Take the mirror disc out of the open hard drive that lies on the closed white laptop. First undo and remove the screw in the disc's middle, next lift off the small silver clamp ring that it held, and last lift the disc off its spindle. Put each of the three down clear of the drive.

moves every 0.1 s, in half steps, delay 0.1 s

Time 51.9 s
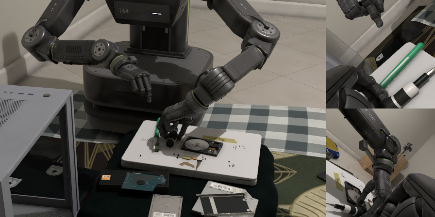C525 R490646574536584461557446438000t518537567i515539604m505536562r492534556l481532550e398632645 L508663551492600501598508482022t512478604i519444605m505444606r491464547l482465543e571612604

L499504497t500504500i500496500m500496500
Lt500506500i500494500m500494500r500501503l500500502
Lt500506500i500496500l500501503
Li501498500r500502506l501502505
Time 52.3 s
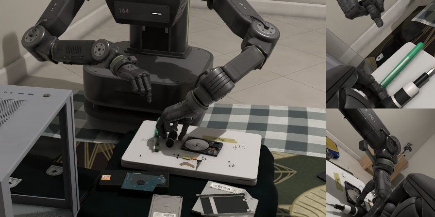C525 R490646574536584461557446438000t518537567i515539604m505536562r492534556l481532550e398632645 L508663551492600501598508482032t512483604i519439605m505438606r491465549l482466544e571612604

Lr500500504l500501503
L499500497r500500503
L499492497r500500502l500500501
L501478498t500499500l501500501
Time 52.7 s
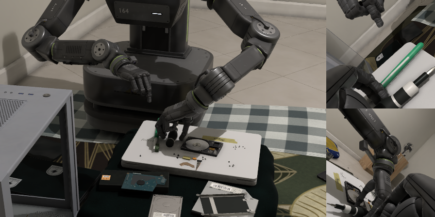C525 R490646574536584461557446438000t518537567i515539604m505536562r492534556l481532550e398632645 L508663551492600501598508482035t512485604i520438605m505437606r491465553l481467547e571612604

L503460499l501500501
L511456493501492498500r500500501l500500501
L524460486502484497500l500500502
L538478478501472494500
